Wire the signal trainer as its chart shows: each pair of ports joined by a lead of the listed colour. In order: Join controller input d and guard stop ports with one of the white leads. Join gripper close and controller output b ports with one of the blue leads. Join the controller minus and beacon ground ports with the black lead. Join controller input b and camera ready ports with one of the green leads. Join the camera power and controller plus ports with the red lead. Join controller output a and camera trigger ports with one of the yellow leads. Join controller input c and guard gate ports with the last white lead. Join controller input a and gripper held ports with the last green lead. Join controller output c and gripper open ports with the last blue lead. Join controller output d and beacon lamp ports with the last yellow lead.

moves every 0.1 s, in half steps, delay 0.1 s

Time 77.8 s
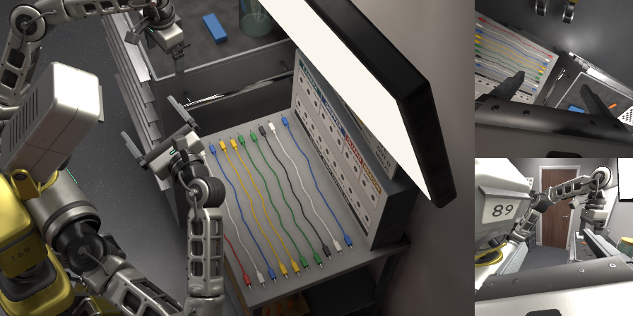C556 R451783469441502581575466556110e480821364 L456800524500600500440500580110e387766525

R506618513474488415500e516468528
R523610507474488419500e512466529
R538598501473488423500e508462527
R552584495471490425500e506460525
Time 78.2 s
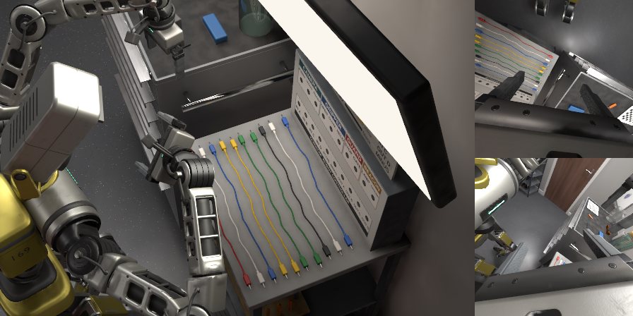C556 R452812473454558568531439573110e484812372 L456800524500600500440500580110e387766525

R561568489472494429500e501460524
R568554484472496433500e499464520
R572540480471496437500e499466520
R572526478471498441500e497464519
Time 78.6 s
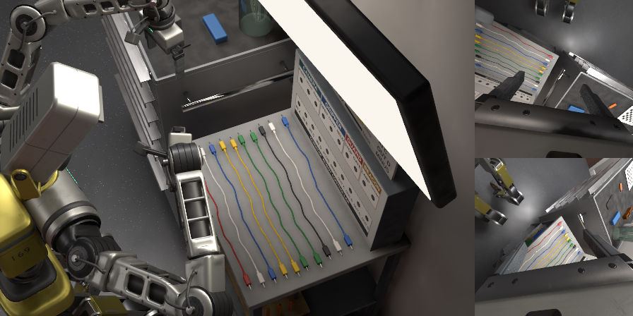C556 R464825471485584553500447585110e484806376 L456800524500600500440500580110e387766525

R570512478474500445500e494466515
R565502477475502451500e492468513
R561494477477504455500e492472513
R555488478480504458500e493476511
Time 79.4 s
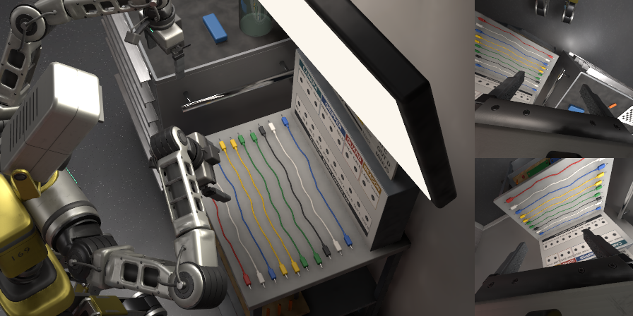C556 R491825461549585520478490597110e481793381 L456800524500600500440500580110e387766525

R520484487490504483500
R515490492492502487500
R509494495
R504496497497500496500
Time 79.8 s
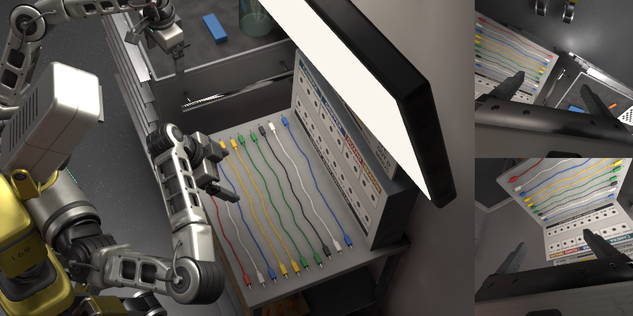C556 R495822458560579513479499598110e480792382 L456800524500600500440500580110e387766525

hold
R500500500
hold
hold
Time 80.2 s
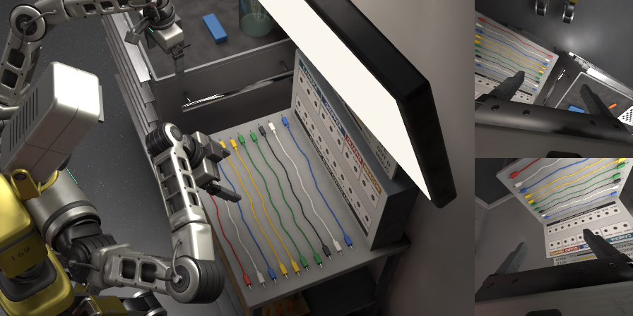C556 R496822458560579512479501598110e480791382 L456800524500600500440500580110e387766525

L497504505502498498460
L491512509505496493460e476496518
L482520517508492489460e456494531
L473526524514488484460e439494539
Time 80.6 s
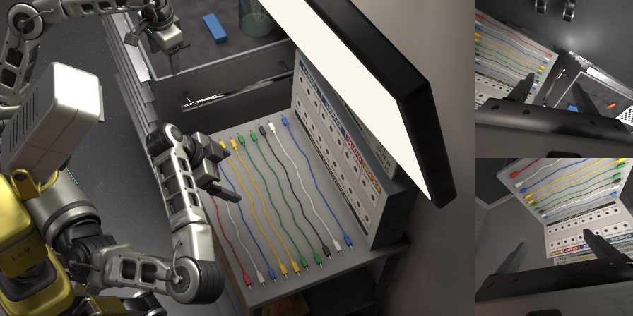C556 R496822458560579513479500598110e480792382 L455802526503600503438500579070e382765529

L466534529517484479463e430498544
L464540533519482477500e428506549
L463542536521482479500e434514548
L463542536523482479500e442518545
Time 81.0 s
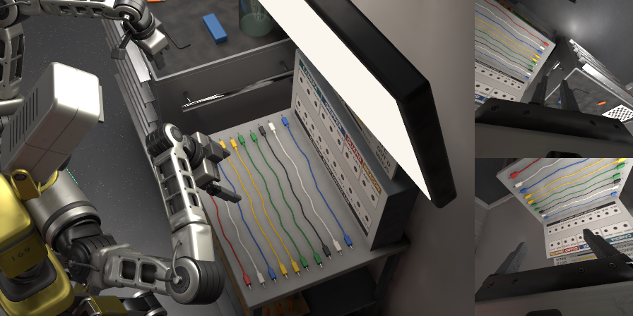C556 R496822458560579513479500598110e480792382 L448810532518597517429500570025e367766539

L463542536523482480500e449522542
L462542534523482480500e457526540
L463542536524482482500e465528539
L465542535524482482500e473530536
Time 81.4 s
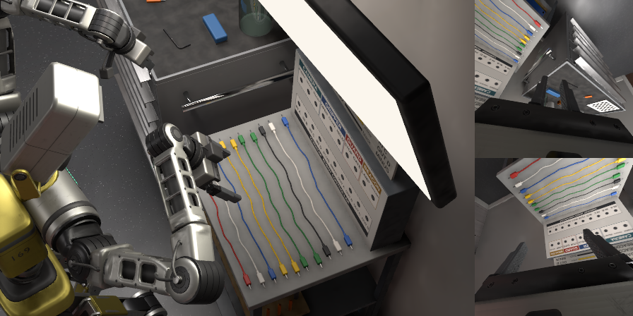C556 R496822458560579513479500598110e480792382 L440818539527590535421500561025e358770546

L468538531522484485500e482528531
L471530526520486487500e490524526
L480522519515490492500e497518519
L488514512510494497500e500512512
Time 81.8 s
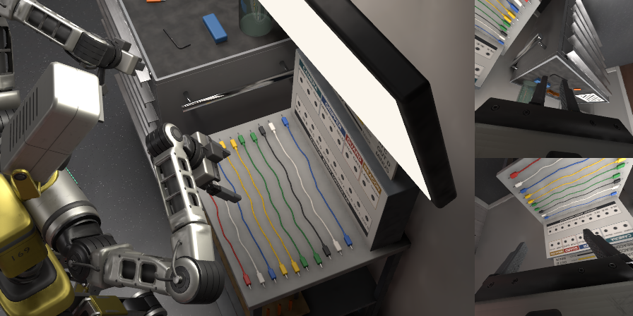C556 R496822458560579513479500598110e480791382 L433827546532577555414501550025e354777554

L495506505504496499500
hold
hold
B500500499
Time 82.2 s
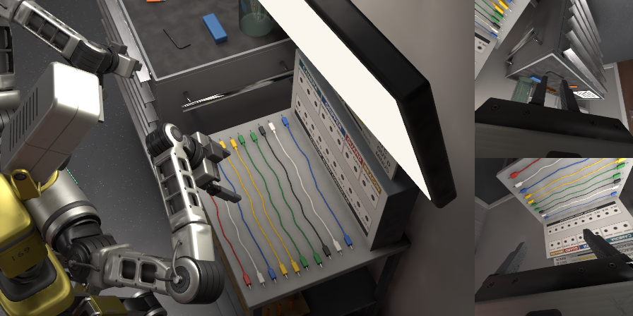C556 R496822458560579513479500598110e480792382 L432828547532575557412500548025e354778554

B500500489
L500500500 B500500472
B500500456
L502500498 B500500450
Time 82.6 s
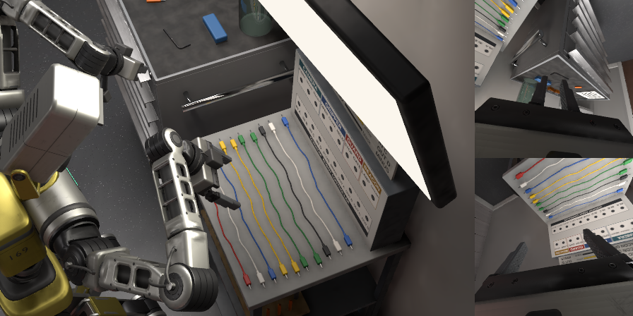C556 R496822449561579508487501599110e475791375 L439828543536576555416500555025e362778556

R500500498 B500500454
B500500467
B501500484
R500500502 B509500490
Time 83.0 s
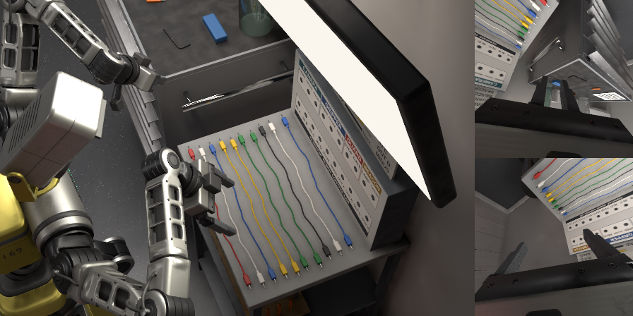C556 R496822437562579502497500600110e467792366 L449828536541576551422500563025e373778557

R501500504 L498502502 B524500482
R504502501 B539499470
L506502501 B549498461
L504500499 B551498459
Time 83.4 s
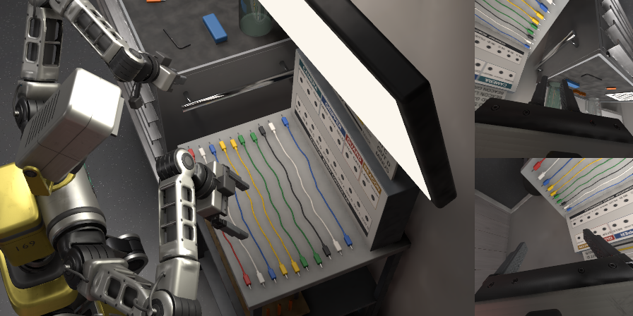C556 R505822434562579498503500600110e471792365 L465828537545575548427500568025e387778561

B547498462
B535499471
B519500484
R496498501 L494498501
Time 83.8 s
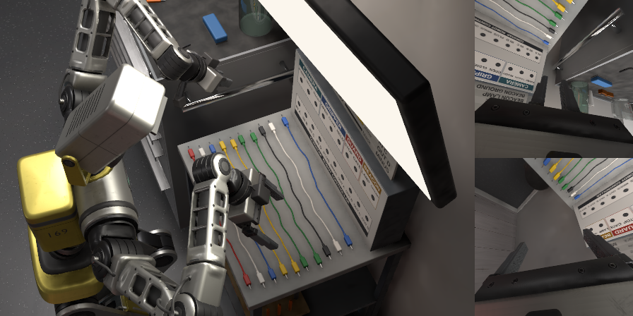C556 R521822429561579491514500599110e480792363 L492828535549576543434500575025e418778568

hold
hold
hold
hold
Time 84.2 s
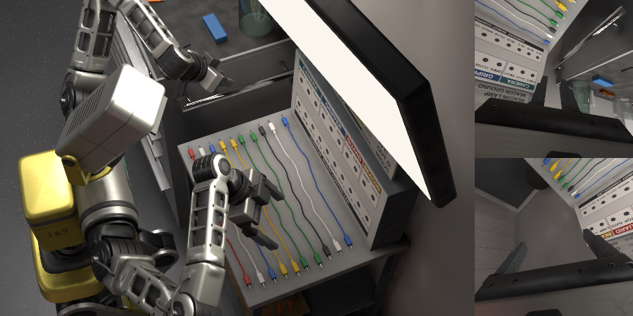C556 R520822429561579491514500599110e480792363 L491828535549576543434500575025e420778568

hold
R505508503500502498460 L502506500500496500497
R509518507500506498460 L504514501502490498500
R516532512499512496460 L508528503502484498500
R523544519499516494460 L512538502504476497500
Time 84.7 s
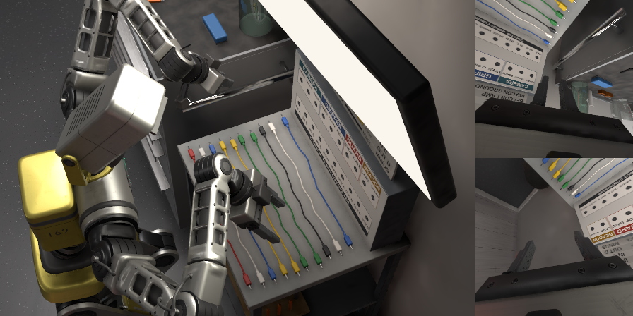C556 R521824430561578490516500599070e481791364 L491830535548575545432500573022e422777567

R530558524497520492469 L516548502504470497500
R532566526497524492500 L518554501505466495500
R532568528499524492500 L517556504505464495500
R534566527499524492500e540500569 L517556504506464497500e566506452
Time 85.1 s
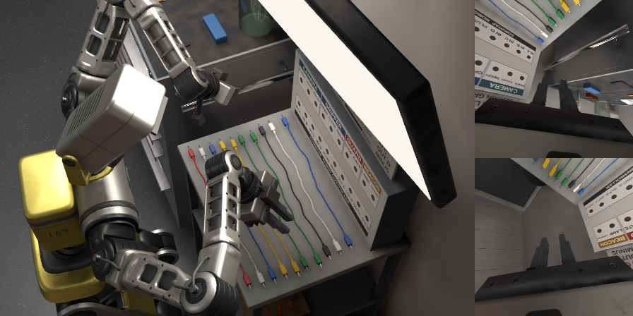C556 R527836434563575479531501595022e489790374 L494840536539572557418500557022e433776560

R534566527497524490500 L516556502506466497500e564512453
R534566527497524490500 L519556503506466497500e564522454
R534566527497526492500 L521558505504464497500
R536566525497528494500 L521558507504464499500
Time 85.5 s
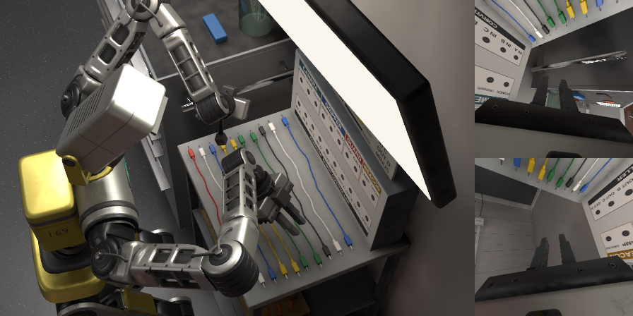C556 R535850441563570465548500588022e498792390 L498852536523569569405500532022e448779550

R538566523497528496500 L526558512504464499500
R539564521498530498500 L533560518502464500500
R541562518500534498500 L536562523500466500500
R543562518500536500500 L538562525500466500500
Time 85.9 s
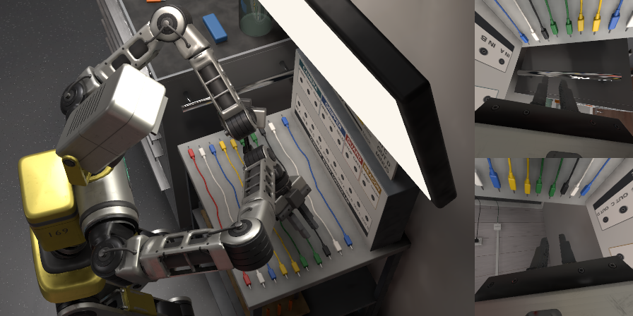C556 R543865446555567450567500574022e505801407 L504865539503567574400500504022e461790543

R543562516500536500500 L540560527500464498500
R545562516500534500500 L540560525500466498500
R543560518502530500500 L540560523500470500500e534584485
R539558519502526500500 L539560521500474500500e530590484
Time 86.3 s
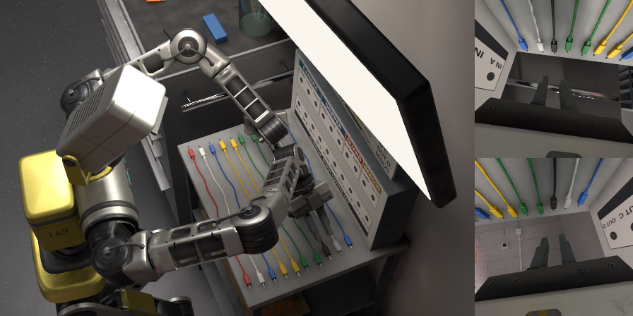C556 R554880450537567436586500551022e508818426 L514880545481567572403500474022e472810538

R535552517500520500500 L535552517500480500500
R528542514500512500500 L530542514500488498500
R520528509 L521528507500496498500
R513516506 L513516504
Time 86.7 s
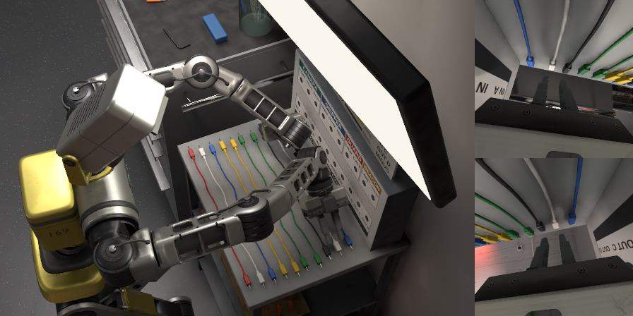C556 R561891454528567431592500538022e506830437 L521891549471567568408500461022e476823533

R507508503 L506508501
hold
hold
hold
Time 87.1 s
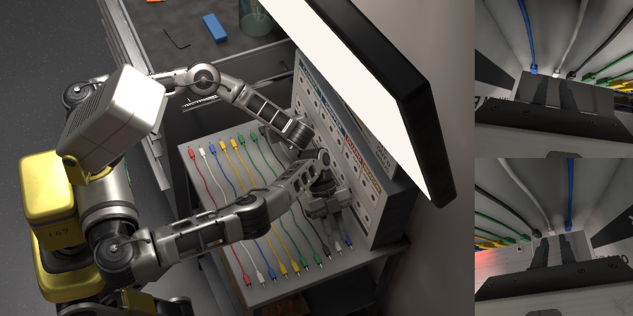C556 R562892454529567431592500539022e505831438 L522893549472567569408500462022e476825533

R500508498500502500500 L500508502
R500518498500504500500 L498518502500502500500
R500524500500504500500 L498522500e497518508
R498520498 L498520500500504500500e499520510
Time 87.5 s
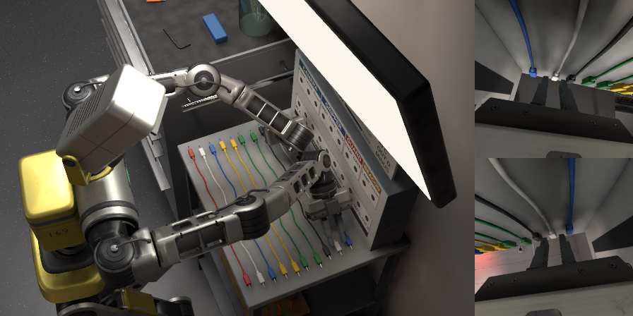C556 R562896454527567431593500537022e504834439 L522896549472567569407500463022e476827533

R498512498500502498500 L500512500
L500504500
hold
hold
R500500500500500502478 L500500500500500500478
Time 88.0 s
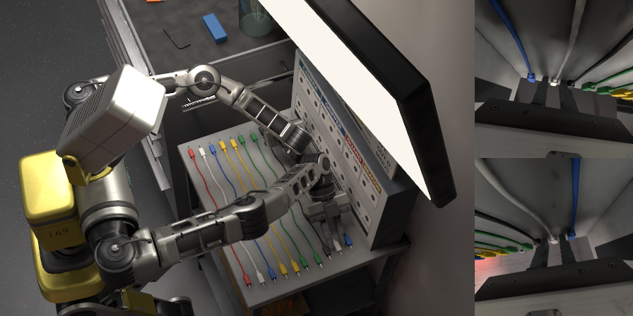C556 R561897454527567431593499536022e504835439 L522897549473567569407500464022e476828534

hold
R500500500500500500500
hold
hold
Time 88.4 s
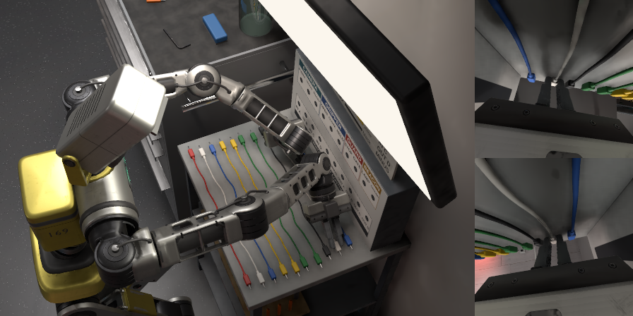C556 R561897454527567431593500536012e504835439 L522897549473567569407500464012e476828534

hold
R500496500 L500496500
R498488500 L498490498
R492478497500498500500 L492480497500502500500
R483468492500492500500 L483470492500506500500
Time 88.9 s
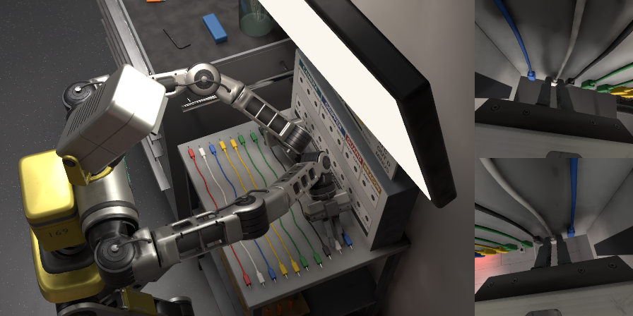C556 R561895454527567431593500537012e505832438 L521895549474567569406500465012e476826535

R470462488500486500500 L470466486500512500500
R455460482500480500500 L457468480500518500500
R445458480500474500500 L446470475500524500500
R434458477500468502500 L437472469500528502500
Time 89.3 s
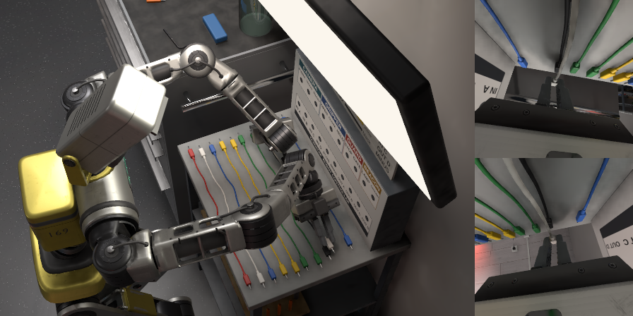C556 R553887451537567435588499548012e508822428 L514889546482567572403501475012e473817541

R428460478500466502500 L434474465500530502500
R426460480498464500500 L436476461500532500500
R430460488498464500500 L443478458500534500500
R439460499500464502500 L457480456500534502500
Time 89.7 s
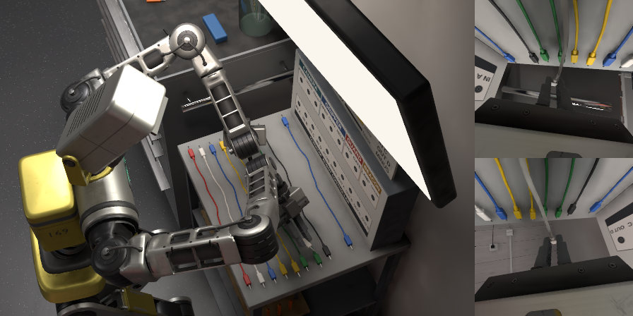C556 R536877446555566449569499573012e507806410 L499882536503567574400501503012e467804546

R453458511500464502500 L475482455500534502500
R467456523498464500500 L494484456500536500500
R476456530498462500500 L504486459500536500500
R480456533500462500500 L510486458500536500500
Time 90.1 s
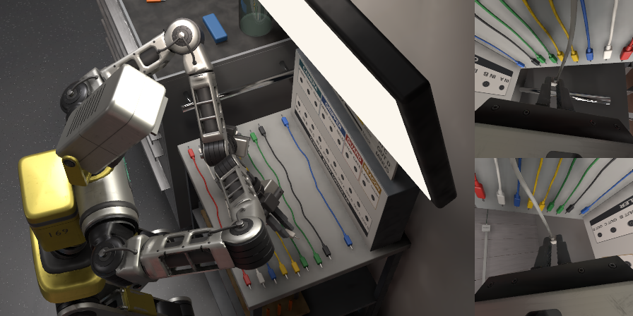C556 R528869449565567464549500587012e505800406 L496879528520567572404500527012e467800544

R482454533500464500500e481464482 L512486458500538500500e497478482
R482454531500464500500 L512486460500538500500
R482454531500462500500 L513486462500536500500
R484456533500462500500 L512486460500536500500
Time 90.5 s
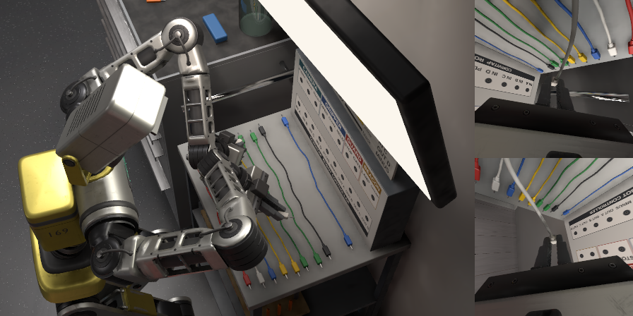C556 R524858456573567483522500597012e501793402 L498876519539567563415500553012e466796541

R489458536500464500500 L519488461500538500500
R498462543500464500500 L529490466500538500500
R513472551500462500500 L546492471500536500500
R534482558500462500500 L566494481500536500500
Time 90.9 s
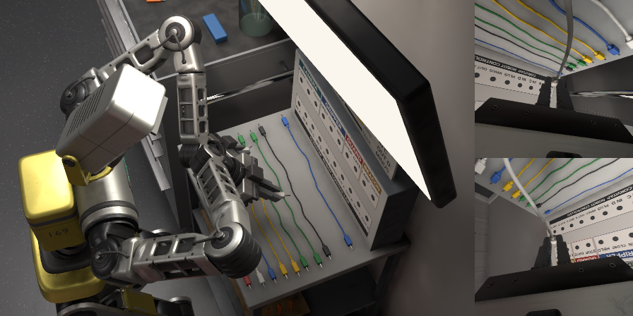C556 R523849466574567507491500600012e498790396 L505873510557567548436500577012e464793540

R553492561500464500500 L580498493500536500500
R567498557500470500500 L588502506498532500500
R576502550502476500500e513518506 L589502518498524500500
R581502543502482500500 L587502526500516500500
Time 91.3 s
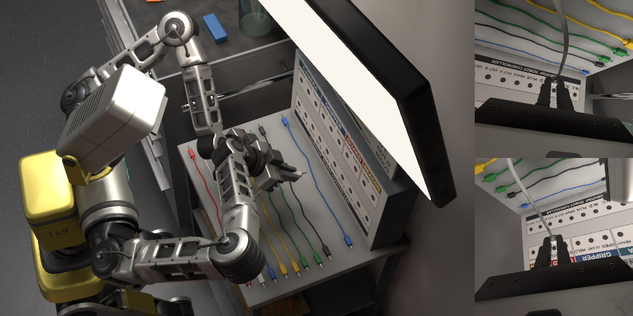C556 R537848479570567524468500595012e500794396 L524873511566567533455500589012e463795546

R578502535500488498500 L581502531500512500500
R571504528500494500500 L571502530
R558502522 L556500526500504500500e504522512
R538502515502498500500 L539502517e504524514
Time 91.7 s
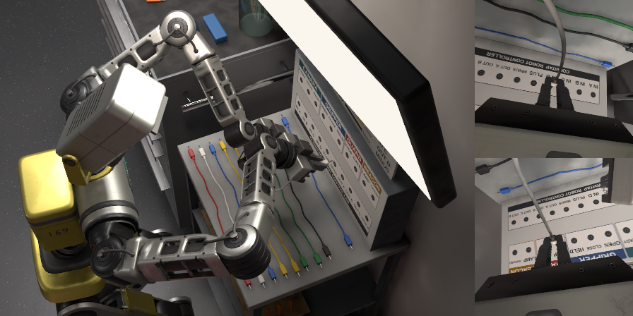C556 R552848486569567528462500593012e503798400 L539874517568567529461499592012e464799549

R521502509 L524500511e503520510
R510500503
hold
hold
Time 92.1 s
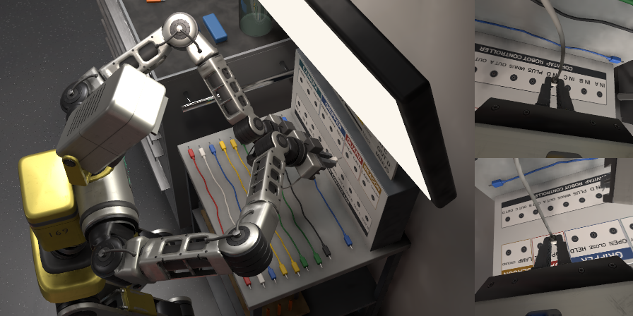C556 R555849487569567529461500592012e503799401 L542874518568567529461500592012e464802550

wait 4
L498502498
hold
hold
hold
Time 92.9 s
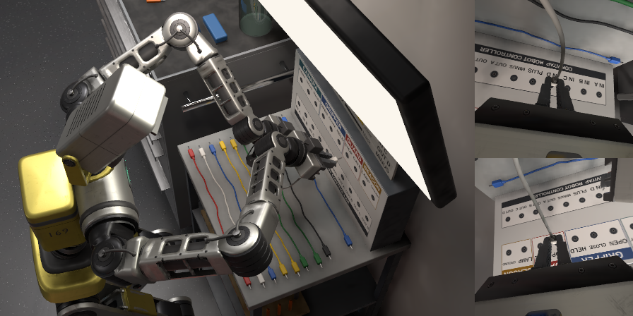C556 R555849487569567529462500592012e503799401 L542874518568567529461500592012e464802550

R507502505498500500500 L508500503
R514502510 L517500506498502500500
R518502510 L521500507
R519500507 L519500507500500498500
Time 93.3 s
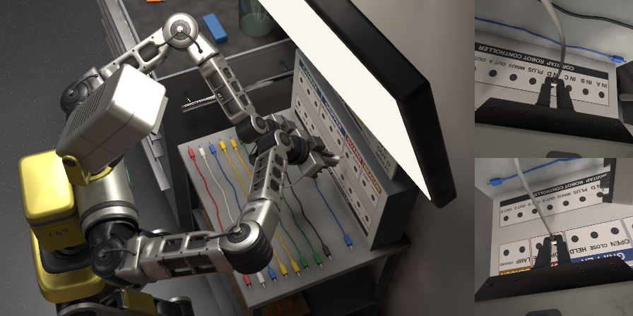C556 R557849488569567528462500592012e504799403 L544874519568567528462500592012e464802550

R519500507502500498500 L519500507
R517500508 L517500508
R515500504 L513500506
R510500503500500498500
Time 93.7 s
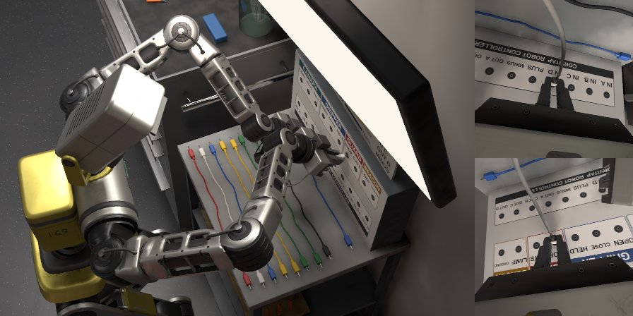C556 R560849490569567529461500592012e504800405 L548874520569567528462500592012e465804550

hold
hold
R517500506502500498500 L513500508502500498500
R525502508501500496500 L522500511501500496500
R525502508 L522500511
